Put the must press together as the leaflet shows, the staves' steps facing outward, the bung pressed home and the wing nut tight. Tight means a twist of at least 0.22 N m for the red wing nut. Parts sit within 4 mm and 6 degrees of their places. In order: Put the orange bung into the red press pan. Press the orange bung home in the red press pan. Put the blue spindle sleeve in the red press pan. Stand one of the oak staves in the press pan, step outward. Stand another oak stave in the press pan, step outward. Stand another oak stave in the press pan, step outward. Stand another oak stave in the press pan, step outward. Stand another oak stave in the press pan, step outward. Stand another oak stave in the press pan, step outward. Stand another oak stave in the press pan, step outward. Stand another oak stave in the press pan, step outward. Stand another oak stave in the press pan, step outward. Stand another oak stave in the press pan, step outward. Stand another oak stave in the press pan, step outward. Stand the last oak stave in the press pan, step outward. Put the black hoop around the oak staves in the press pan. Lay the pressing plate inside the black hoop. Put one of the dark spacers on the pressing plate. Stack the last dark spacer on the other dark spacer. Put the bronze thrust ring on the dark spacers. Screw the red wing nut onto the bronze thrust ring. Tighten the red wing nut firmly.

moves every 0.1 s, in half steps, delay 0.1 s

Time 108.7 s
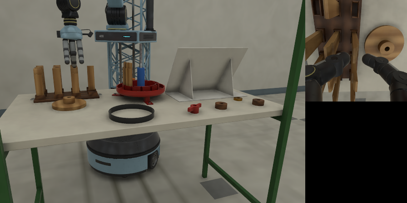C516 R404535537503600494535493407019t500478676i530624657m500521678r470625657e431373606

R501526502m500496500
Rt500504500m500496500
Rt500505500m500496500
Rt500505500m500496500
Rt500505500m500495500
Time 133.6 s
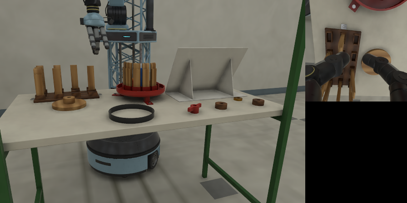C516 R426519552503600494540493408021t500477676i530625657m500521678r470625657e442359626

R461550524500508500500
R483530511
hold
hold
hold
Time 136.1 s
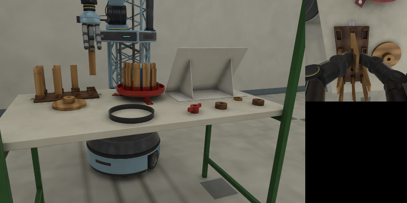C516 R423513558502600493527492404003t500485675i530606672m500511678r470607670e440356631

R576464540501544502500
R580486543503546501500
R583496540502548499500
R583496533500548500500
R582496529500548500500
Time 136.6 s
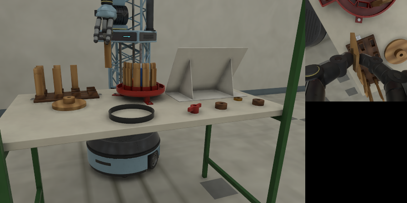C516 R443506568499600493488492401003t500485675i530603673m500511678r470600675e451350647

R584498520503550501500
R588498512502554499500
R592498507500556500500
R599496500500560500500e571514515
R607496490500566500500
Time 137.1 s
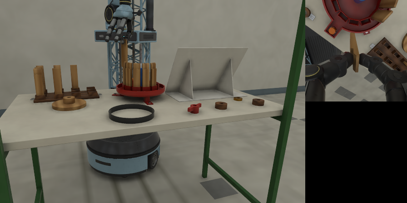C516 R465506573496600494445493417003t500485675i530603674m500511678r470600675e463350653

R616496475500570500500
R618496463500574500500
R616496450500574500500
R615498438500574500500
R614500425499574498500
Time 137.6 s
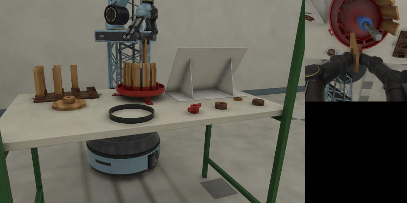C516 R493504565493600498407493465003t500485675i530603674m500511678r470600675e485358653

R610504416499574498500e603578464
R581528428499560498500e587578458
R542566452499540498500
R504584478499520498500
R483576492
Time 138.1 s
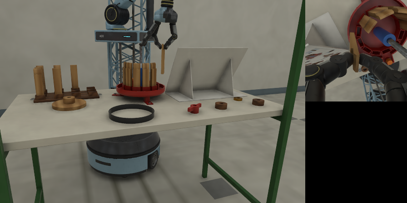C516 R514513549492600502401492514003t500485675i530603674m500511678r470600675e508377643

R484550501
R489522502
hold
R498498501
hold
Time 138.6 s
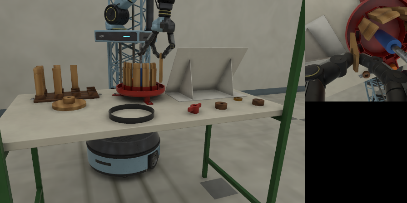C516 R512521549493600501401493516003t500485675i530603674m500511678r470600675e510381638

hold
hold
R498498501500502500500
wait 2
R496500501
R479502502
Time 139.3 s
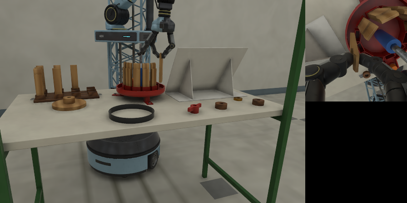C516 R512521549493600501402493516003t500485675i530603674m500511678r470600675e510381638

R465502505498500501500
R469506504
R487508502
R497516499
R500520500
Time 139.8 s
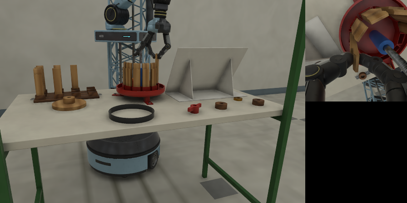C516 R506522549493600501402493516003t500485675i530603674m500511678r470600675e509380637

R498526501
R501532502
R500536500
R498534501
R498524501
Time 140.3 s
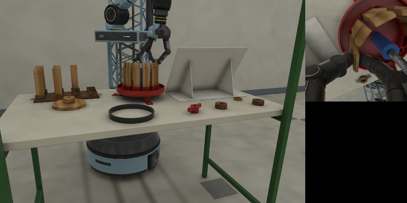C516 R506530549493600501402493516003t500485675i530603674m500511678r470600675e510384634

R498514501
R500506500
hold
hold
Rt500505498i500503498m500492497
R498500501t500499500i500501500m500499500
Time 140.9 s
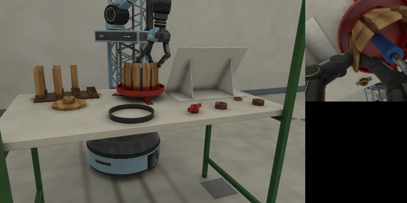C516 R506533549493600501402493516003t500485675i530603674m500511678r470600675e511385633

Rm500501500
R500498500t500499500
R500498500t500499500m500501500
R500496500t500499500m500501500r500502499
R498496501t500495500i500503498m500506500r500505497
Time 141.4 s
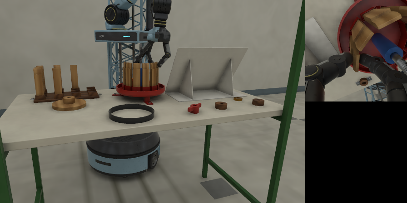C516 R506533549493600501402493516008t500483676i530603673m500514678r470600675e511385633

R498490501t500493500i500512492m500507500r500513492
R500464500t500494500i500513491r500518488
R500432500t500497500i500511492r500517488
R493398497499498498500i500507495r500510492e475452541
R482380495500494500500r500506494
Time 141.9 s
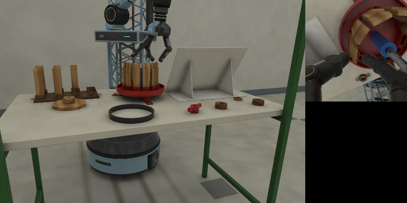C516 R506523549493600500402493516021t500477676i530615666m500521678r470619662e509381636

R456384482502480499500i500505496r500505496
R424404470503466501500i500507494
R391438458503452501500
R376464456500444500500i500504496
R368484462500440500500
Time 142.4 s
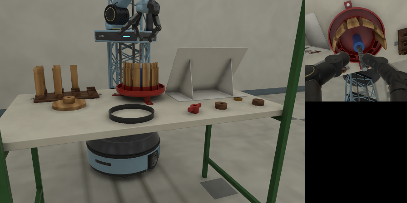C516 R489500542493600499401493490021t500477676i530623658m500521678r470625657e495368640

R367492467500440500500
R366498477500440500500i500504496
R368502483500440500500i500503497e425484471
R366508492500442500500
R372514497500444500500
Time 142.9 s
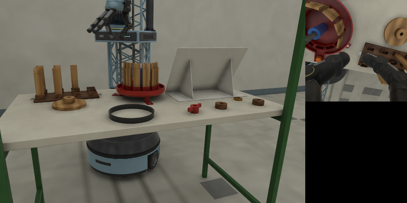C516 R456499535495600496420494441021t500477676i530621661m500521678r470625657e474363631

R377518504498446501500i500503497
R381522511498446501500
R388524516500448500500i500503497
R390528519500450500500i500503497
R390532524500450500500i500503497
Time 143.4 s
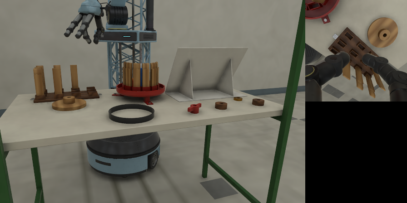C516 R426505537497600494456493411021t500477676i530619662m500521678r470625657e454361625

R393534527500452500500i500507494e427504485
R397536529500454500500e428506486
R402538533499454498500e426506487
R402540538499454498500i500503497
R403540539500456500500
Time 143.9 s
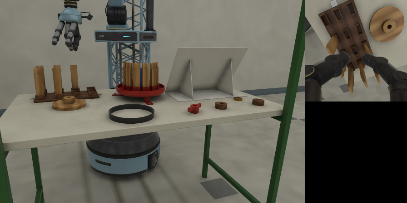C516 R400514544500600493496493400021t500477676i530624657m500521678r470625657e435361621

R404544541500456500500
R408546543500456500500
R420546540498464501500
R444542528498474501500
R471530515500486500500
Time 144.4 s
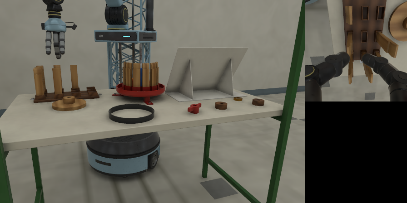C516 R378525554502600493531493405021t500477676i530625657m500521678r470625657e414365619

R489516505
hold
hold
hold
R498500501
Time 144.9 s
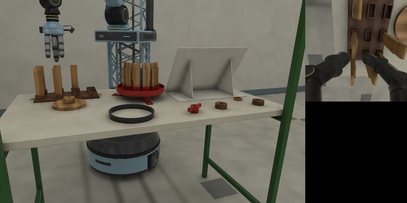C516 R375528555502600494535493407021t500477676i530625657m500521678r470625657e410367618

R500500500
hold
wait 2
R500504500
R500526500
R498548501t500501500m500498500
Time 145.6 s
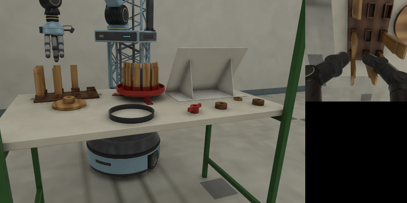C516 R375528555502600494535493407021t500477676i530625657m500521678r470625657e410367618

R498558501t500504500m500494500
R498548501
R501528502t500504500m500494499
R500510500t500504500m500494499
Rt500504500m500495500
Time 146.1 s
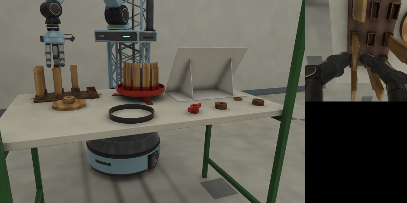C516 R375539555502600494535494407012t500480676i530625657m500515678r470625657e406373612

Rt500504500m500496500
Rt500501500m500499500
Rt500504498i500497502m500493496r500498502
Rt500508496i500493506m500486493r500494505
R500496500t500510495i500493506m500483492r500493506
R500470500t500510496i500492506m500485493r500492506
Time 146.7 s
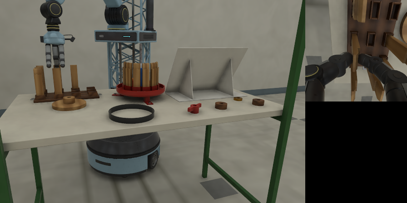C516 R375540555502600494535493407004t500483675i530622659m500511677r470623659e405373612

R502438499i500492506m500484493r500492506e528466534
R512404497498508501500i500492506r500492506e550450548
R529392490500520500500i500492505r500492505e565446553
R551418480500536500500i500492505r500492505e574462534
R571456473502550499500i500492505r500492505
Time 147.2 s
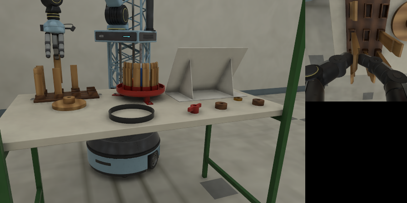C516 R378523554502600493530493405003t500484675i530610668m500511677r470611668e414364620

R583486470502558499500i500492505r500492505
R587494472501560502500i500492504r500492504
R587498479501560502500
R587500482500560500500
R586500488500560500500i500496501r500496501
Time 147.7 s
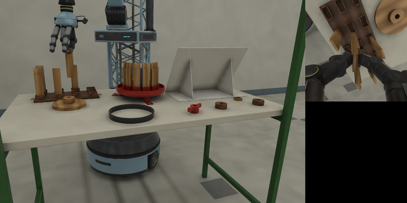C516 R397517548499600493482493402003t500484675i530598675m500510677r470598675e434362621

R586500492500560500500
R591500496500560500500
R592502500500562500500
R591502506501562502500e594510511
R590500511501564502500e595512515
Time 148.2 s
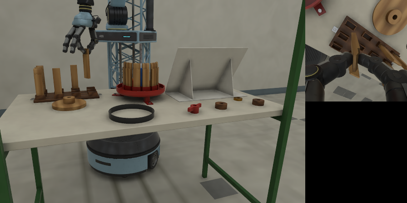C516 R420517546496600494434493425003t500484675i530594676m500510677r470594676e454363621

R591500513500564500500e591512520
R590500519500566500500
R592500525500566500500
R595500530500566500500
R595500532500566500500
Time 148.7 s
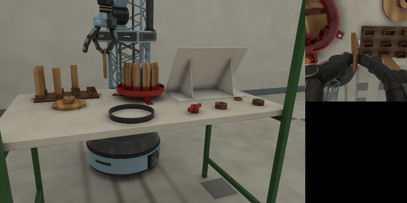C516 R442517550493600498404493472003t500484675i530594676m500510677r470594676e476366627

R581506530500558500500
R557520524501542502500
R532528515501524502500
hold
hold
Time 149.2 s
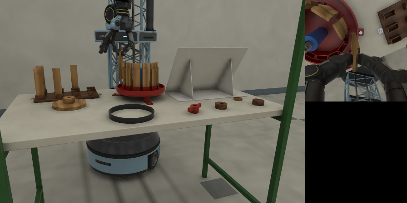C516 R460521557492600501401492515003t500484675i530594676m500510677r470594676e492371633

hold
R500500500
hold
R501500502
hold
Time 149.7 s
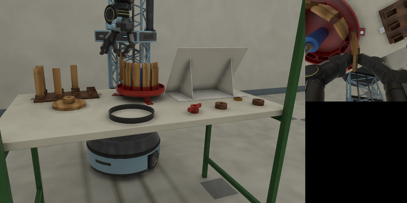C516 R460521557492600501402492516003t500484675i530594676m500510677r470594676e492371633

hold
R500500500
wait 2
R515502497501502497500
R530504494
R525506495
R512510497
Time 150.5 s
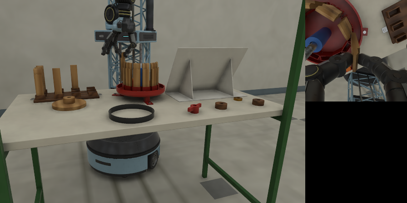C516 R463522556494600501402494517003t500484675i530594676m500510677r470594676e493371633

R500514500
R498518501
R498526501
R498532501
R500536500
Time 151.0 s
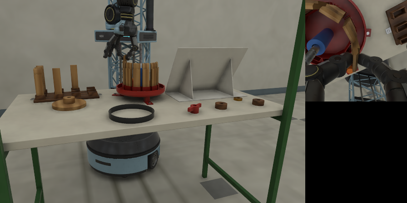C516 R465526556494600501402493516003t500484675i530594676m500510677r470594676e494374630

R500532500e509520482
R500524500
R498516501
hold
hold
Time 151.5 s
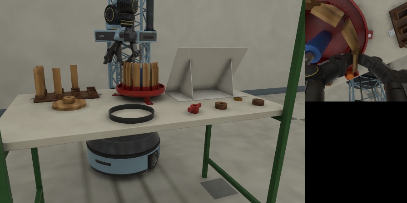C516 R465533556494600502402493517003t500484675i530594676m500510677r470594676e496378626

hold
R500502500t500507497m500488495
R500500500t500502499m500496498
Rt500499500m500501500
R500498500
Rt500499500
R500496500t500499500m500501500
R500496500t500497500i500504498m500504500r500504498
R500488500t500493500i500512494m500508500r500512494
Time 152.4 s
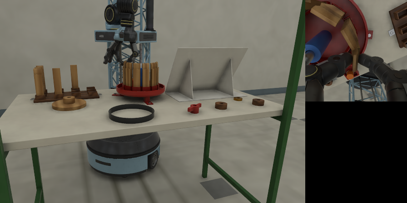C516 R465533556494600501402494517007t500482675i530594676m500513677r470594676e496377627

R496466501500498500500t500494500i500516491r500520489
R487440502500490500500t500497501i500520488r500517490
R462424504500468500500r500514491
R436422505500446500500i500514490r500511492
R418432505500432500500i500509493m500501501r500509493
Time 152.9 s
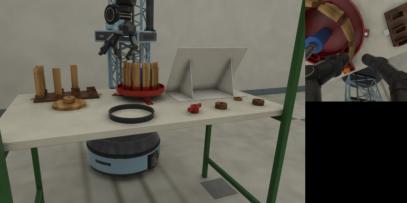C516 R462522557494600500400494507021t500476676i530615664m500520677r470615665e491371632

R415444507500428500500i500506496r500506495
R418456507500428500500i500503498
R418466507501430502500i500501499
R418476507501430502500r500501499e427474506
R420486506500430500500e431480501
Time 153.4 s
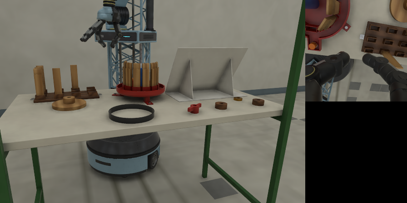C516 R441509558494600496414493449021t500477676i530624657m500521678r470624658e468357638

R420496506502432499500
R421506508502434499500
R426514505500438500500
R430520507500440500500
R432526507500442500500
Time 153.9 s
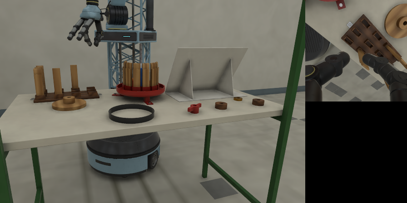C516 R422508559497600494458493410021t500477676i530624657m500521678r470624657e451354636

R434532506500444500500
R436538505499446498500
R437542504497446499500
R437548504497448499500
R443550505500452500500
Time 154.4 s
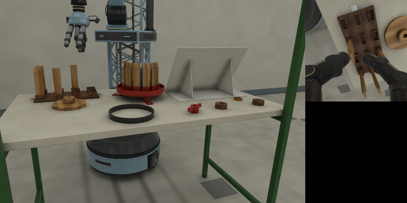C516 R405517560501600493506493400021t500477676i530624657m500521678r470624657e435357629

R455550504500462500500e448526463
R469546504500472500500e460524469
R485530503e476516482
Re491506494
hold
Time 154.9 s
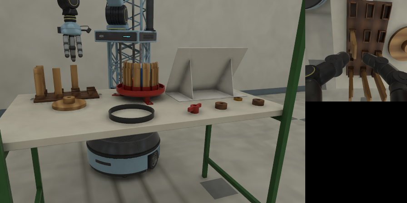C516 R395529561502600494535494407021t500477676i530624657m500521678r470624657e422363621

hold
R500504500
R500524500
R500548500t500502500m500497500
R500558500t500506500m500494500
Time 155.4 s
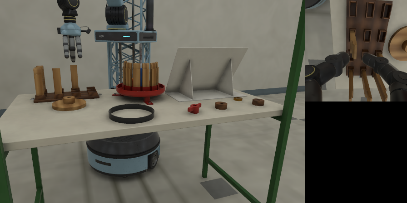C516 R395530561502600494535493407021t500477676i530624657m500521678r470624657e422363620

R500548500
R501526502t500506500m500494500
Rt500506500m500494500
Rt500506500m500494500
Rt500503500m500497500
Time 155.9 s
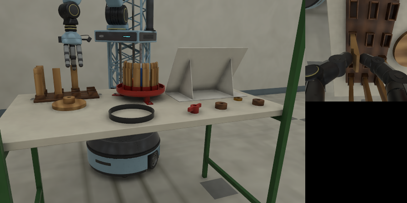C516 R395540561502600494535494407007t500483676i530624657m500514679r470624657e418369613

Rt500504498i500499502m500492496r500499501
Rt500508496i500495505m500486493r500493506
Rt500511494i500493506m500481490
R498494501i500493506m500482492r500492506
R500470500t500512495i500492506m500482492r500492506
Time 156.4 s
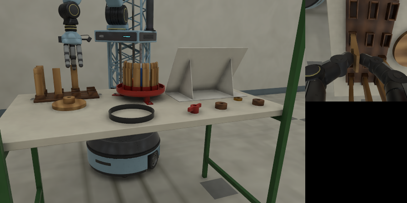C516 R395540561502600494535493407003t500485676i530621660m500512678r470620661e418369613

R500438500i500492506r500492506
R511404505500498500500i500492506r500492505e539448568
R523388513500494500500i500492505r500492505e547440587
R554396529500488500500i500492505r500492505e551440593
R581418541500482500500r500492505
